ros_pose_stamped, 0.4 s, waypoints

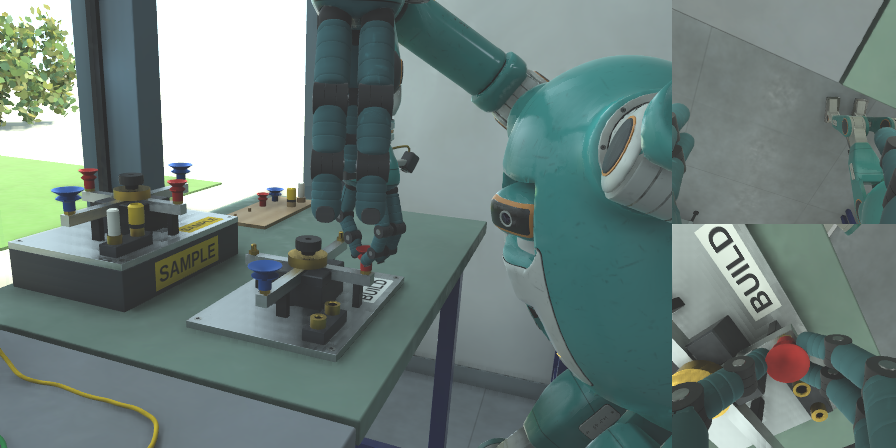R 370 85 913, 0 1 -100, -67 75 1, 15, tips 0 -17 145, 12 17 146, -12 15 147. L 392 465 1088, 0 0 -100, 0 -100 0, 126, tips 0 75 145, 12 -74 147, -12 -74 147. Base. Camera 390 826 1150, 3 -96 -26, -100 -4 3
right_pose: {position: {x: 0.3696, y: 0.0846, z: 0.9134}, orientation: {x: -0.357, y: 0.934, z: 0.005, w: 0.000}}
right_gripper: {position: 0.0154}
right_thumb: {thumb_x: 0.0000, thumb_y: -0.0165, thumb_z: 0.1450}
right_index: {index_x: 0.0115, index_y: 0.0169, index_z: 0.1464}
right_middle: {middle_x: -0.0115, middle_y: 0.0151, middle_z: 0.1467}
left_pose: {position: {x: 0.3922, y: 0.4654, z: 1.0882}, orientation: {x: 1.000, y: 0.000, z: 0.000, w: 0.000}}
left_gripper: {position: 0.1261}
left_thumb: {thumb_x: 0.0000, thumb_y: 0.0751, thumb_z: 0.1454}
left_index: {index_x: 0.0115, index_y: -0.0741, index_z: 0.1465}
left_middle: {middle_x: -0.0115, middle_y: -0.0741, middle_z: 0.1465}
base: {forward: 0.0000, left: 0.0000, turn_left: 0.000}

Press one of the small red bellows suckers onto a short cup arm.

right_pose: {position: {x: 0.3696, y: 0.0845, z: 0.9147}, orientation: {x: -0.356, y: 0.934, z: 0.004, w: 0.001}}
right_gripper: {position: 0.0268}
right_thumb: {thumb_x: 0.0000, thumb_y: -0.0232, thumb_z: 0.1452}
right_index: {index_x: 0.0115, index_y: 0.0236, index_z: 0.1466}
right_middle: {middle_x: -0.0115, middle_y: 0.0228, middle_z: 0.1469}
left_pose: {position: {x: 0.3921, y: 0.4653, z: 1.0882}, orientation: {x: 1.000, y: 0.000, z: 0.000, w: 0.000}}
